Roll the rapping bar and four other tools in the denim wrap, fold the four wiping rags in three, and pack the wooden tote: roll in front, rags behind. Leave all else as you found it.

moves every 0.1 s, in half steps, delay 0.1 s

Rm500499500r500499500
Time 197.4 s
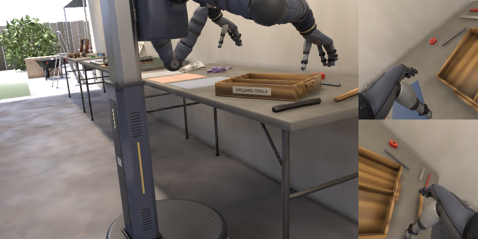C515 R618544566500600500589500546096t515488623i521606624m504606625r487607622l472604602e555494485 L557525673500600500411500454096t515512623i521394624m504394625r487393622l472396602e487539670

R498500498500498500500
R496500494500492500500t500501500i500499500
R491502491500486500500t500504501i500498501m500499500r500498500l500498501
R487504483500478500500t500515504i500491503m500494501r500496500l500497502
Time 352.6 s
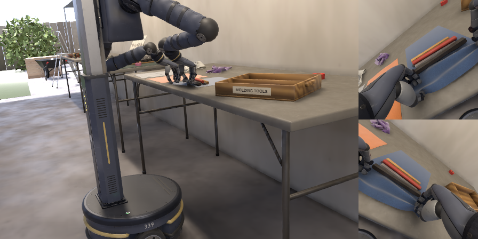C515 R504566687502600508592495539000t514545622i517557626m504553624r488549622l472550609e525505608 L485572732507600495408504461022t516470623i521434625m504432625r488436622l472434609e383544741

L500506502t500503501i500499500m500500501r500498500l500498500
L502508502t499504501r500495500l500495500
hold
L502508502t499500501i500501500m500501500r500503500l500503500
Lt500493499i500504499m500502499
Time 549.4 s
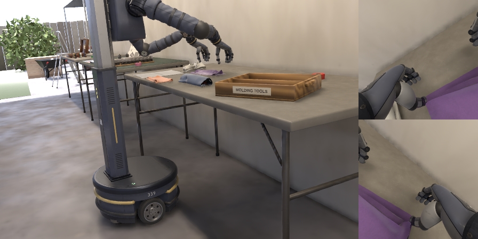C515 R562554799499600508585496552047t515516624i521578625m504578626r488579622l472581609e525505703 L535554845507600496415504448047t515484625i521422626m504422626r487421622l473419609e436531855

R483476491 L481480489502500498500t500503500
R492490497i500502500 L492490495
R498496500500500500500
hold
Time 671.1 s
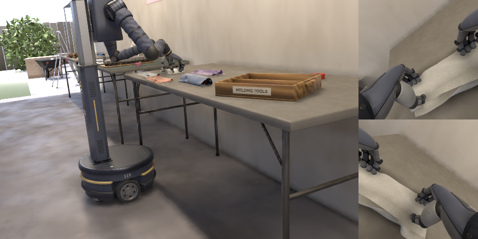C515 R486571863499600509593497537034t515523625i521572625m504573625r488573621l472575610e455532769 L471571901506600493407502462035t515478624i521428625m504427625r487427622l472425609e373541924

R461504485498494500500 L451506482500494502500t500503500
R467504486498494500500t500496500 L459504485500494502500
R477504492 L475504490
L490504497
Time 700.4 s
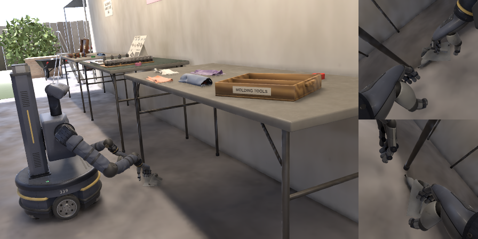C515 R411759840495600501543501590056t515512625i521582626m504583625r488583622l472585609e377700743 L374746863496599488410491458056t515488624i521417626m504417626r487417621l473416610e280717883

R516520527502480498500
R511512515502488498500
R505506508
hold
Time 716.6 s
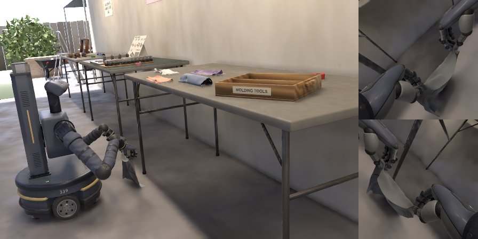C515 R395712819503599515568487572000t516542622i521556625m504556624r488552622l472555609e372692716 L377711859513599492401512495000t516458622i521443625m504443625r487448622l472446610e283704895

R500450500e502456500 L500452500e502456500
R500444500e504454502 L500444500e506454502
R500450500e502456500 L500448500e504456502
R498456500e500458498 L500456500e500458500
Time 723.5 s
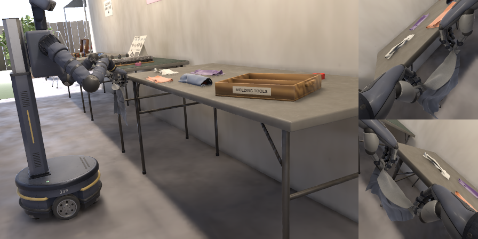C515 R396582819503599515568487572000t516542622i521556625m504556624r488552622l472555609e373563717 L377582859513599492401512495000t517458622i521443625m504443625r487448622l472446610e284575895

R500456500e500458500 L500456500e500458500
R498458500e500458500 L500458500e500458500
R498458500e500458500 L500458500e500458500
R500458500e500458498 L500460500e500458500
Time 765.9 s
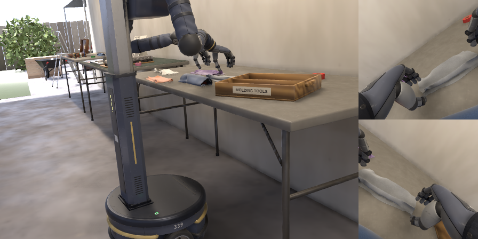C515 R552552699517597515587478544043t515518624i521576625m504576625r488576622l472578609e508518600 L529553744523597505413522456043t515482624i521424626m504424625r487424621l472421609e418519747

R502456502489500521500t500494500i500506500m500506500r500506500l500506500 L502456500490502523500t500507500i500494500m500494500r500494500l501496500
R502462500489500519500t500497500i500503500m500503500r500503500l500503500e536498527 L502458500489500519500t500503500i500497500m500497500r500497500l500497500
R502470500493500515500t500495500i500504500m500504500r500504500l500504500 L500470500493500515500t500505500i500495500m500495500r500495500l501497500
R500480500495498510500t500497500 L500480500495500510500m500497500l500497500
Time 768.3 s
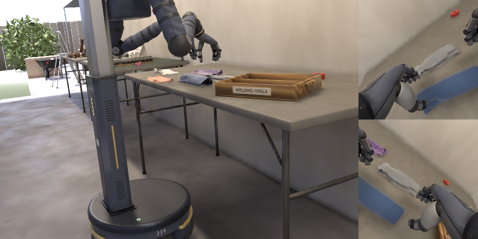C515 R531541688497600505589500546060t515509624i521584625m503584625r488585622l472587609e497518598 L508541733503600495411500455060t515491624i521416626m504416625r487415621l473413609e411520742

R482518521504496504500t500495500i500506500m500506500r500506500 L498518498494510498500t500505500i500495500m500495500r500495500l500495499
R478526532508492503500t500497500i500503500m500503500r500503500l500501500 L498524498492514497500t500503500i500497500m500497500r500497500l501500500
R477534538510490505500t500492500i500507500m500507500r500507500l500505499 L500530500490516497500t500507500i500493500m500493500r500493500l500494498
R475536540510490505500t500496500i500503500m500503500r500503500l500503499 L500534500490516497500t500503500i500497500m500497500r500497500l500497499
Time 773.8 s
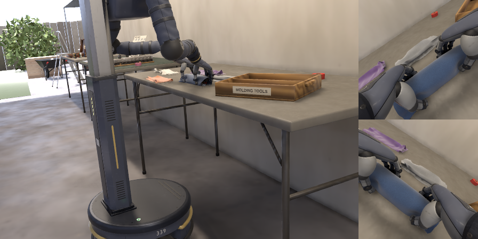C515 R521571703488598517583500556046t516520624i521581626m504581625r488580622l473581609e489521602 L509571732505598480403500476057t515489624i521417625m504417625r487417622l472415610e403517746

Rt500504500r500495500l500495500 Lt501484498i500508500m500504500r500504500l500504500
Rt500504500m500497500r500496500 Li500508500r500504500
Rt500507499i500493500m500497500r500497500l500497500 Lt500487499i500509500m500505500r500504500l500503500
Rt500509498i500493499m500497500r500498500l500498500 Lt500488498i500510499m500505499r500504500l500503500
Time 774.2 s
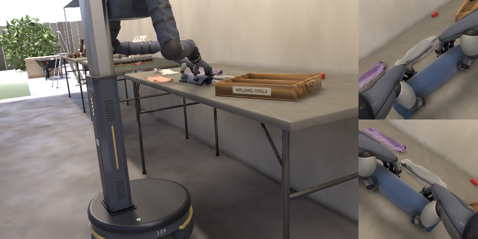C515 R521571703488598517583500556040t516522624i521578625m504576624r488574622l472575609e489521602 L509571732505598480403500476046t516481624i521419625m504420625r487422622l472420610e403517746

Rt500511498i499492499m500497500r500498500l500498500 Lt500488498i500510499r500504500l500504500
Rt500511498i499491499m500497500r500498500l500498500 Lt501488498i499510499m500504500r500504500
Rt500511498m500497500l500498500 Lt501488498m500504500l500503500
Rt501511498i500491499m500496500r500498500l500498500 Li499509499r500503500
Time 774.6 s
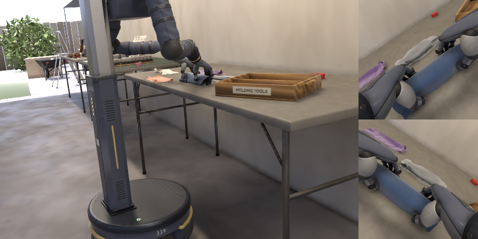C515 R521570703488598517583500556036t515524624i521575625m504574625r488571622l472573609e489521602 L509571731505598480403500476041t515479624i521423625m504423625r487426622l472424610e403517746

Rt501511498 Lt501487498i500509499m500504500l500502500
Rt501511498i500492499m500497500r500498500l500498500 Li500509499m500504500r500503500l500502500
Ri500491499m500497500r500497500l500498500 Lt500489498i500508499m500504500r500503500l500503500
R500504500500500500500t500510498l500498500 Li499508499r500503500l500503500
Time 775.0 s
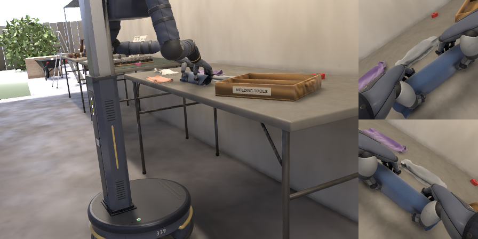C515 R521570703488598517583500556030t516527623i521573625m504571625r488569622l472571609e489521602 L509571731505598480403500476032t516474623i521426625m504427625r487429622l472427610e403517746

Rt500511497m500497499l500498500 Lt501490498i499508499m500503500r500503500l500503500
Ri499491498m500497499r500498500l500498500 Lt501490498i500508499m500503499
R500506500500500500500 Li500508499l500502500
Lm500504499r500502500
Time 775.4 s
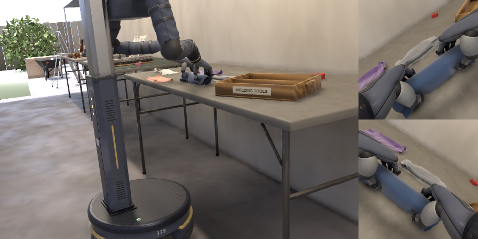C515 R521570703488598517583500556029t516528623i521572625m504570625r488567622l472569609e489521602 L509571731505598480403500476029t516472623i521428625m504429625r487432622l472430610e403517746

Ri500491499 Li499509498
Lt500489497l500501500
Lr500502500
hold
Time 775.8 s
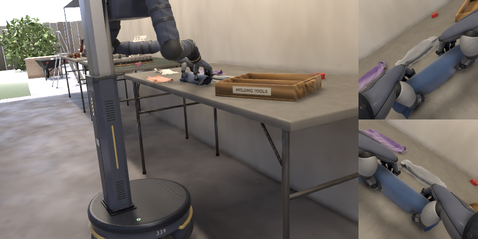C515 R521570703489598518583500556029t516527623i521572626m504570625r488567622l472568609e489521602 L509571731505598480403500476029t516473624i521428625m504429625r487432622l472432610e403517746

hold
hold
hold
hold
hold
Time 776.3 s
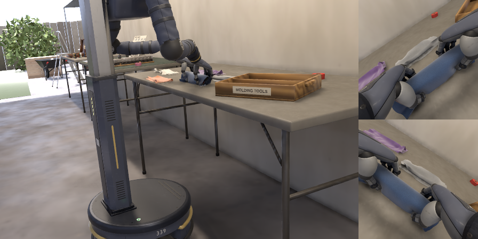C515 R521570703489598518583500556029t516527623i522572626m504570625r488567622l472568609e489521602 L509571731505598480403500476029t516473624i521429625m504430625r487432622l472432610e403517746

R500504500t500514497i499490498m500497500 L500504502t501486496i500509498m500504499
R500500500t501516496i499489497m500496499 L500502502t501484496i500510498
R498496500 L498496500
R498492500t501516496i500488498r500498499l500499500 L498490500
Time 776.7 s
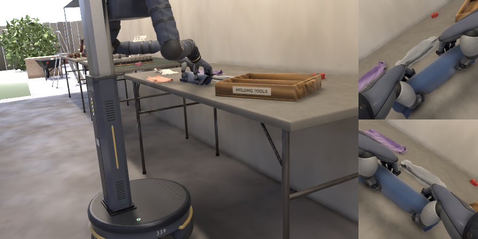C515 R521570703488598518583500556025t516529623i521570625m504569625r488567622l472568609e489521602 L509570732505598480403500476027t516472623i521429625m504430625r487433622l472432610e403517746

R498488500m500497499 L496488500498500500500t501486496i500510498m500504499r501502499l500501500
R500482500t501511497i500492499m500497500l500498500 L498482500t500489497i500509499m500503500
R500476500t500506498i499495499m500498500r500498500l500498500 L498474500500500500500t500495499i500505499m500501500r500502499l500502500
R498472500t500507498i499495499 L498470500t500493498i499506499m500501500r500502500
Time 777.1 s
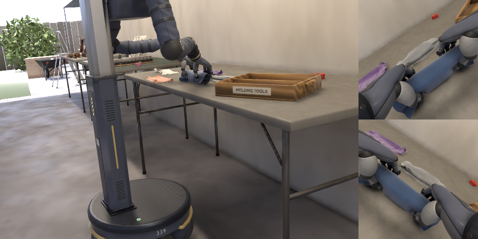C515 R521567703488598517583500556021t516531623i521568625m504567624r488565621l472567609e489521602 L508567731505598479403500476022t516469623i521431625m504432624r488434622l472433610e402517746

R498470498t500509498i500494499m500498500r500498500l501498500 L498468500t500490498i499507499m500502500
R500470498t501510498i500493499 L500470502t501488497i500508499m500503500
R502478500t501512497m500497500 L500476502t501486496i500509498m500503499
R502486500t501513496i499491498m500497499r500498500l500499500 L500484502t501485496i500511498m500504499r500502500l501502500
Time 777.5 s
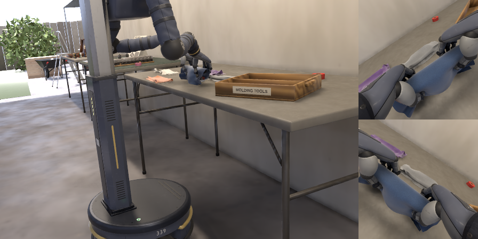C515 R520561703488598517583500556020t516531624i521567625m504566625r488564622l473565609e490521602 L508561732505598480403500476022t516469623i521432625m504433625r488435622l472434610e402516748

Rt501514496i499490498m500496499 L500492500
Rt501516495 Lt501485495
Lt501485495m500504499r500502500
Ri500490498
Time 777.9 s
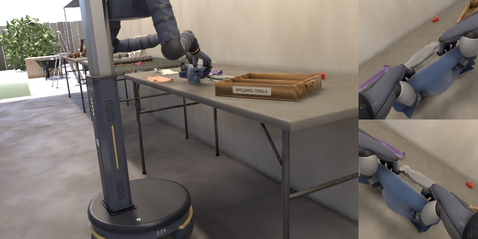C515 R521560703488598517583500556019t516532623i521567625m504565625r488563622l473564609e490521602 L508560732505598480403500476021t516469623i521432625m504434625r488436622l473436610e403516748

Rm500497499r500498500l500499500 Lt501486496m500503499
Ri500489497 Lt500490498i499508499m500501500
Lt500496499i499505499m500499500
Lr500502499
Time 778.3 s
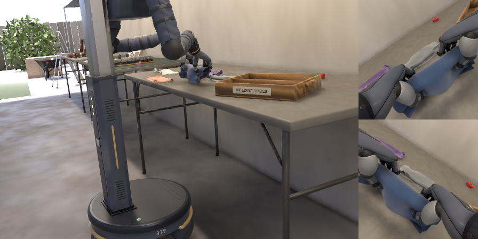C515 R521560703488598517583500556018t516533623i521567625m504564625r488562622l473563609e490521602 L508560732505598480403500476022t516470624i521431626m504435625r488437622l473436610e403516748

Lt500493499i500507499m500501500l500501500
R500494498 L500494502t500491498i500507499
R500488500 L500488502t500490498
R502476500e510498501 L502476502t500489497i500508498m500502499
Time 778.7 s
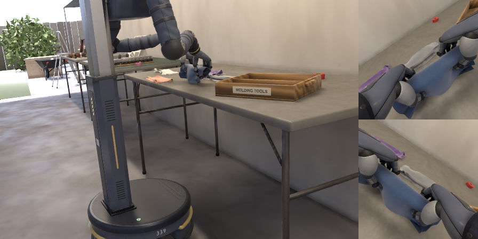C515 R521559703488598517583500556018t516533623i521566625m504564625r488562622l473563609e490521602 L508559732505598480403500476023t516471624i521432626m504435625r487437622l473436610e403516748

R502464500e514498503 L502464502t501488497i500509498
R504456500e514498505 L504456502t501487496
R504452500e515498507 L504452500t501486496i499510498m500502500
R504452500e515496509 L504452502t501485496
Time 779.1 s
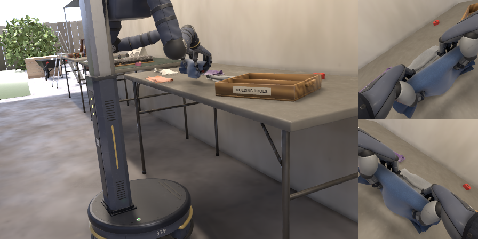C515 R521552704489598517583500556018t516533623i521566625m504564625r488562622l473563609e492520603 L509552732505598480403500476022t516470624i521432625m504435624r487437622l473437610e404516749

R504452502500500500500e515496511 L502452504t501484495i499511497m500503499
R504460502 L502460504t501483495
R504472500 L502472502
R502484498 L500486502
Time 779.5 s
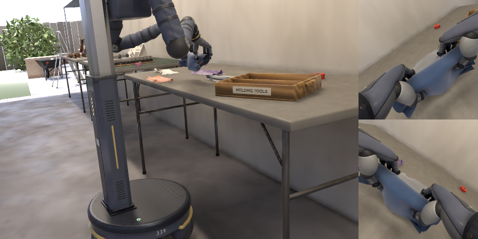C515 R522543704489598517583500556018t516533623i521566625m504564625r488562622l473563609e495520605 L510543732505598480403500476021t516470624i521432625m504435624r487437622l473437610e407515752

L500492502t501483495
hold
Lt501486496i500509498m500502500
Lt500492498i500506499m500501500
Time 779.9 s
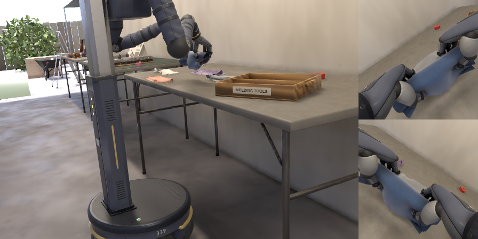C515 R522542704488598517583500556018t516533623i521567625m504564625r488562622l473563609e496520605 L510542732505598480403500476021t516470624i521432625m504435624r487437622l473437610e408515752

Lt500494499i500505499m500500501
B500500502
Lt500492498i500506499m500501500 B500500505
Lt500490498i499507499 B500500508
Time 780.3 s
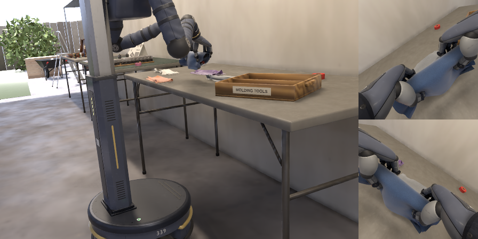C515 R522542704488598517583500556018t516533623i521566625m504564625r488562622l473563609e496520605 L510542733505598480403500476023t516471624i521432625m504435625r487437622l473437610e407515752

Lt500489497i499508499m500502499 B500500510
Lt500488497i499509498 B500500512
Lt501487496m500502499 B500500513
Lt501486496i500510498 B500500515
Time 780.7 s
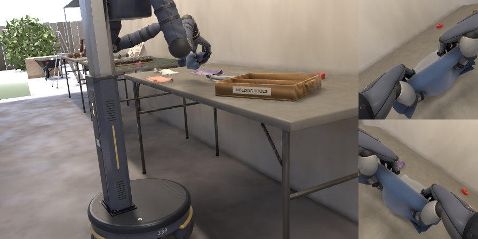C515 R521542707488598517581500559018t516533623i521566625m504564625r488562622l473563609e497520607 L508542735506598480404500473022t515470624i521432625m504435625r487438622l473437610e405515751

Lt501485496i500510498m500503499 B500500516
Lt501484495i500511497 B500500517
Lt501483495 B500500517
Lt501482495i499512497 B500500517
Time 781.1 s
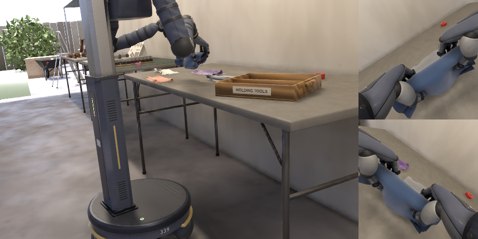C515 R518542711487598516578500562018t517533623i521566625m504564625r488562622l473563609e499520610 L504542739507598480405500468021t516470624i522432625m504435625r487438622l473437610e401515750

Lt501485496i499510498 B500500517
Lt500491498i499507499m500501500 B500500516
Lt500494499i500506499 B500500515
B500500513
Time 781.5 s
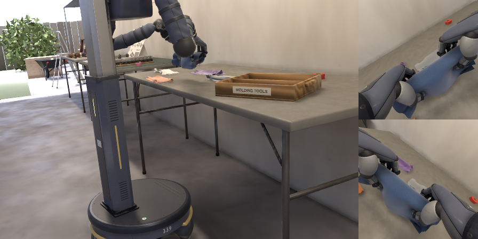C515 R516542716486598515575500566018t517533623i521566625m504564625r488562622l473563609e502520614 L500542742508598480407500463022t516470624i521432625m504435625r487438622l473437610e396515749

Lt500491498 B500500512
Lt500490497i499508498 B500500510
Lt500489497 B500500507
Lt501488497i499509498m500502499 B500500504
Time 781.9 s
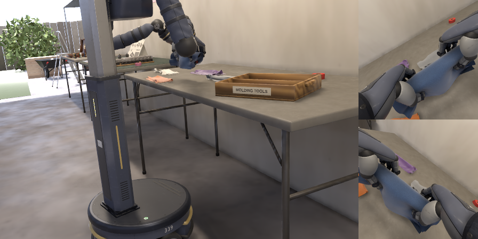C515 R514542718486598515573500569018t517533623i521566625m504564625r488562622l473563609e503520617 L497542744508598481408500460022t516471624i521432625m504435625r487438622l473437610e393515747

Lt501487496 B500500502
Lt501486496i500509498 B500500502
Lt501485496i500510498m500502499 B500500503
Lt501484496i499511498m500503499 B500500506
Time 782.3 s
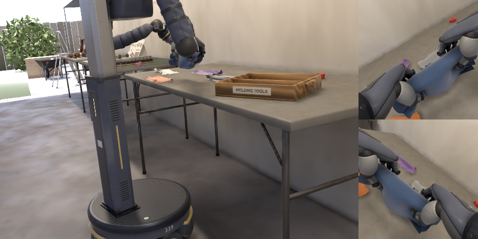C515 R513542719486598515572500569018t517533623i521566625m504564625r488562622l473563609e504520617 L496542745508598481409500460021t516470624i521432625m504435625r488438622l473437610e392515747

Lt501483495 B500500508
Lt501486496i499509498m500502499 B500500511
Lt500492498i500507499m500501500 B500500512
Lt500494499i500506499 B500500514
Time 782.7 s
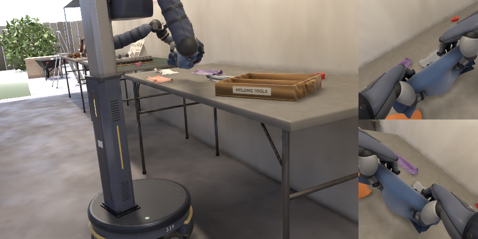C515 R512542721485598515570500571018t517533623i521566625m504564625r488562622l473563609e505520619 L494542747509598481410500457021t515470624i521432626m504435625r487438622l473437610e390515746

Lt500493499 B500500515
Lt500491498i499507499 B500500517
Lt501489497i499508498 B500500517
Lt501488497r500502500l500501500 B500500517
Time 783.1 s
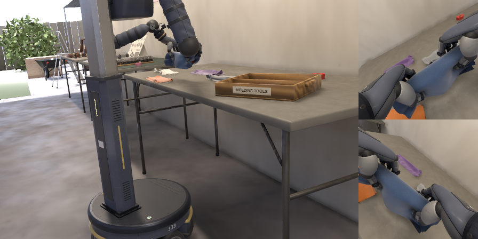C515 R509542725485598514567500574018t517533623i521566625m504564625r488562622l473563609e506520622 L490542750510598481412500453023t515471624i521432626m504435625r487438622l473437610e386515744

Lt501487497i500509498m501502499 B500500517
Lt501486496i500509498 B500500517
Lt501485496i500510498m500503499 B500500515
Lt500490498i499507499m500501500 B500500514
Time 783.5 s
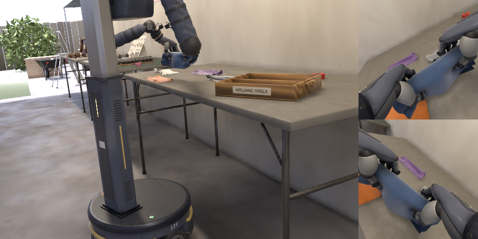C515 R505542729484598513563500577017t517533623i521566625m504564625r488562622l473563609e508520626 L485542752511598482414500449022t515470624i522432625m504435625r487438622l473437610e382515742

Lt500493499i499506499 B500500512
Rm500497499 B500500510
Lt500491498 B500500507
Lt501490497i500508498 B500500505
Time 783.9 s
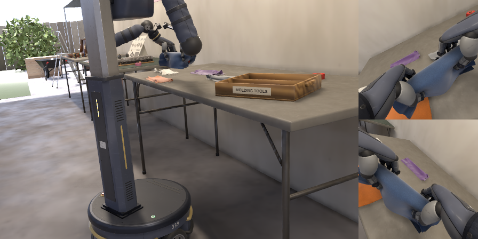C515 R503542731484598512561500580018t517532623i521566625m504564625r488562622l473563609e509520629 L482542754511598482416500446023t515471625i521432626m504435625r487438622l473437610e379515740

Lt501488497
Lt501488497i499509498m500502499 B500500502
Lt501487496i499509498 B500500503
Lt501485496 B500500505
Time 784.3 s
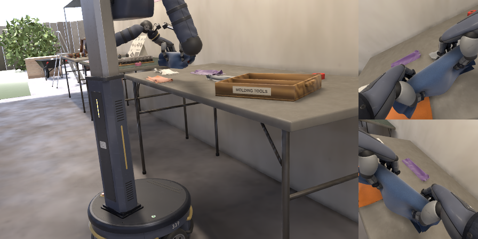C515 R502542732483598512560500580018t517532623i521566625m504564624r488562622l473563609e509520630 L481542755511598482416500445022t515471624i521433625m504435625r487438622l473437610e378515740

Li500510498m500502499 B500500508
Lt500491498i500507499m500501500 B500500510
Lt500493499i500506499 B500500512
B500500514
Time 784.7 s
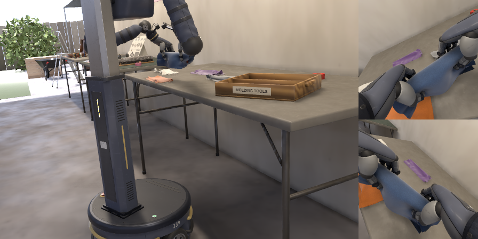C515 R501542734483598512558500581018t517532623i521566625m504564624r488562622l473563609e510520632 L479542756512598483418500443022t515471624i522432626m504435625r487438622l473437610e376515739

Lt500491498 B500500516
Lt501489497i499507498 B500500516
Lt501488497i499508498 B500500517
Lt501488497m500502499 B500500517
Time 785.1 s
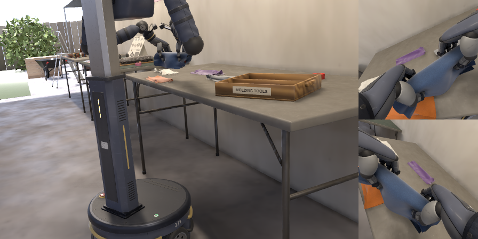C515 R497542737483598511554500584018t517532623i521566625m504564624r488562622l473563609e511520635 L475542758513598483420500439022t515471624i521432625m504435625r487438622l473437610e373515736

Lt501487496i499509498 B500500517
Lt501486496 B500500516
B500500516
Lt500493498i500506499m500501500 B500500515
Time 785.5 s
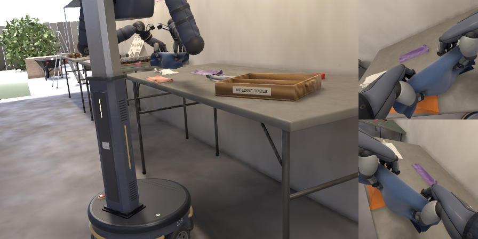C515 R493542740482598510550500587017t517533623i521566625m504564624r488562622l473563609e512520639 L470542760513598484423500436021t515470624i521432625m504435625r487438622l473437610e369515733

Lt500493499 B500500513
B500500511
Lt500491498 B500500509
Lt501490498i499507499 B500500507
